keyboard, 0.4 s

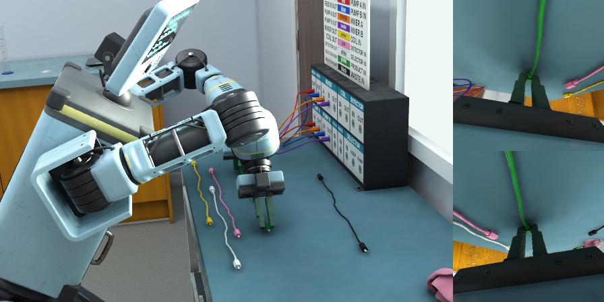R 55 659 1418, 9 77 -64, 99 1 15, 13. L -2 658 1840, -9 76 64, -99 -1 -13, 13. Base. Camera 1540, -2 32 95, 100 6 0

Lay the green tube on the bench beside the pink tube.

R> f2 x13 L> f2 x13
